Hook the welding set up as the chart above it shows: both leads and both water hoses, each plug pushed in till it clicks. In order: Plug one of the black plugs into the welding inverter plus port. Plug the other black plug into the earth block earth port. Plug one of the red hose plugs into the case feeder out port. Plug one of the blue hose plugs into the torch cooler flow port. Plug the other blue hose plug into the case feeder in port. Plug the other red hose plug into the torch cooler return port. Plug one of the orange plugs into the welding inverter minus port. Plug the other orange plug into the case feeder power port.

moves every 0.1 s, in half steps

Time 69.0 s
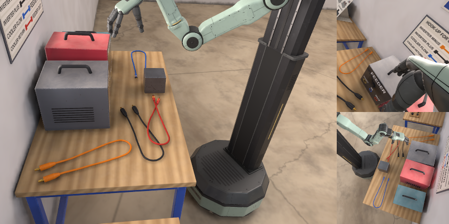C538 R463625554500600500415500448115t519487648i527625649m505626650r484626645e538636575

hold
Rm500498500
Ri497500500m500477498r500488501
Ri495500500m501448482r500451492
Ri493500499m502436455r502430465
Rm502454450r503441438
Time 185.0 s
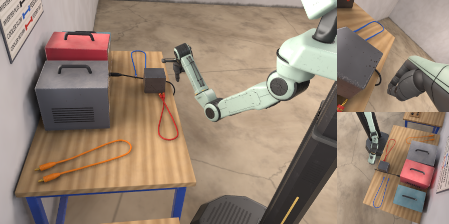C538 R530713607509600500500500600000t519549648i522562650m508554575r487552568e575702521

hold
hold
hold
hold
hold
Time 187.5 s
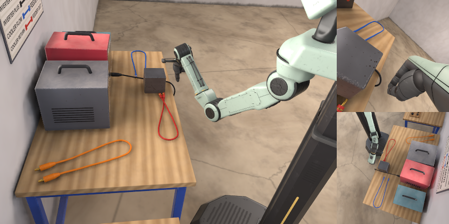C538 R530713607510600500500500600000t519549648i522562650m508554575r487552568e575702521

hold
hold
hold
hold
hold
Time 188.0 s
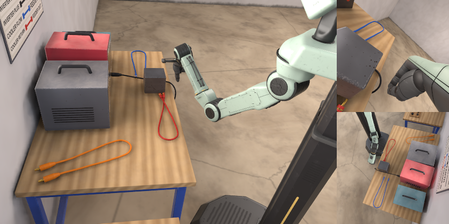C538 R530713607510600500500500600000t519549648i522562650m508554575r487552568e575702521

hold
hold
hold
hold
hold
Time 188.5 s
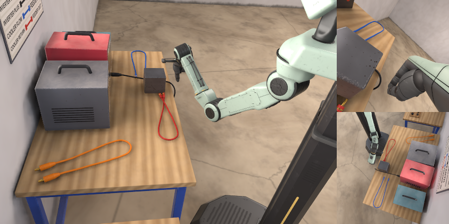C538 R530713607510600500500500600000t519549648i522562650m508554575r487552568e575702521

hold
hold
hold
hold
hold
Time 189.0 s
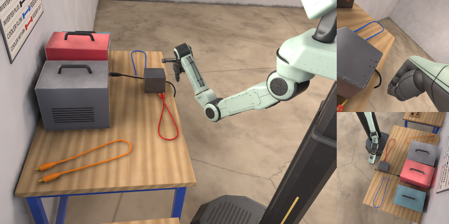C538 R530713607510600500500500600000t519549648i522562650m508554575r487552568e575702521

hold
hold
hold
hold
hold
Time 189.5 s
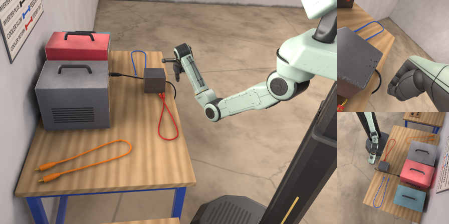C538 R530713607510600500500500600000t519549648i522562650m508554575r487552568e575702521

hold
hold
hold
hold
hold
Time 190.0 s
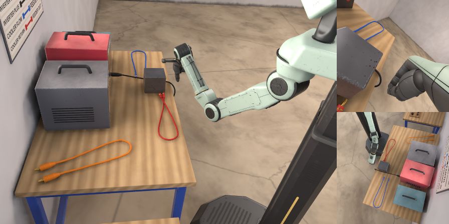C538 R530713607510600500500500600000t519549648i522562650m508554575r487552568e575702521

hold
hold
hold
hold
hold
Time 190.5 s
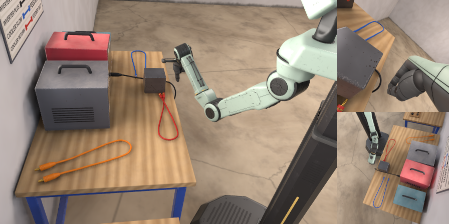C538 R530713607509600500500500600000t519549648i522562650m508554575r487552568e575702521

hold
hold
hold
hold
hold
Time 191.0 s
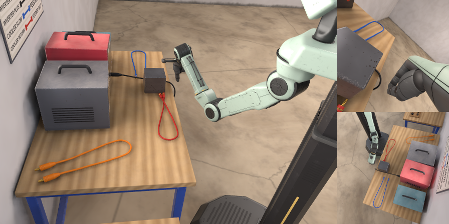C538 R530713607509600500500500600000t519549648i522562650m508554575r487552568e575702521

hold
hold
hold
hold
hold
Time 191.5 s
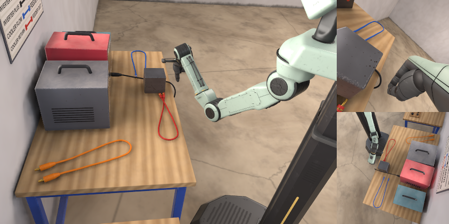C538 R530713607509600500500500600000t519549648i522562650m508554575r487552568e575702521

hold
hold
hold
hold
hold
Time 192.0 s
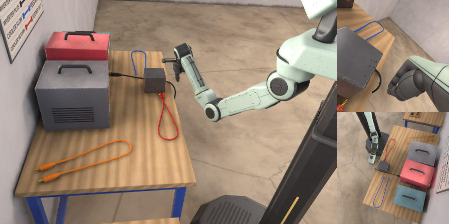C538 R530713607509600500500500600000t519549648i522562650m508554575r487552568e575702521

hold
hold
hold
hold
hold
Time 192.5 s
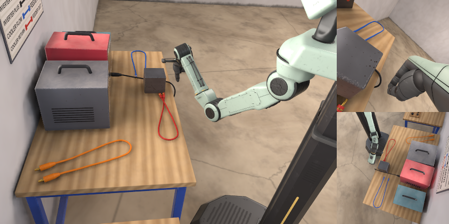C538 R530713607509600500500500600000t519549648i522562650m508554575r487552568e575702521

hold
hold
hold
hold
hold
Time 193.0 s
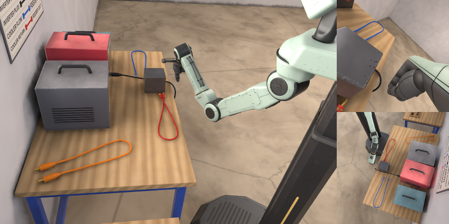C538 R530713607509600500500500600000t519549648i522562650m508554575r487552568e575702521

hold
hold
hold
hold
hold
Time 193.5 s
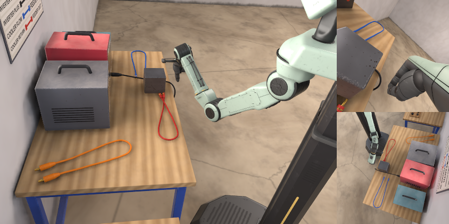C538 R530713607510600500500500600000t519549648i522562650m508554575r487552568e575702521

hold
hold
hold
hold
hold
